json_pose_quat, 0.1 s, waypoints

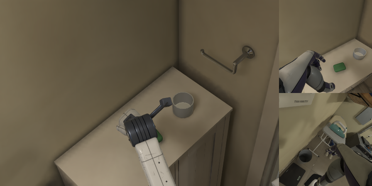R 518 -389 257, 0 0 -100, 100 0 0, 96, tips 15 -12 123, 21 106 124, 4 106 125, -13 107 122, -28 104 102. L 556 338 229, -7 -32 -94, -99 14 3, 49, tips 15 -3 124, 16 -91 125, 6 -44 74, -10 -40 66, -21 -39 60. Camera -30 877 1396, 46 -42 -78, -74 -67 -7
{"right": {"position": [0.518, -0.389, 0.257], "rotation": [0.000, 0.707, 0.707, 0.000], "gripper": 0.096, "thumb": [0.015, -0.012, 0.123], "index": [0.021, 0.106, 0.124], "middle": [0.004, 0.106, 0.125], "ring": [-0.013, 0.107, 0.122], "little": [-0.028, 0.104, 0.102]}, "left": {"position": [0.556, 0.338, 0.229], "rotation": [0.133, 0.648, -0.743, 0.099], "gripper": 0.049, "thumb": [0.015, -0.003, 0.124], "index": [0.016, -0.091, 0.125], "middle": [0.006, -0.044, 0.074], "ring": [-0.010, -0.040, 0.066], "little": [-0.021, -0.039, 0.060]}}

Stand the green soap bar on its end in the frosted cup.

{"left": {"position": [0.598, 0.329, 0.166], "rotation": [0.192, 0.614, -0.751, 0.146], "gripper": 0.050, "thumb": [0.015, -0.002, 0.124], "index": [0.016, -0.092, 0.125], "ring": [-0.010, -0.040, 0.067], "little": [-0.021, -0.039, 0.059]}}
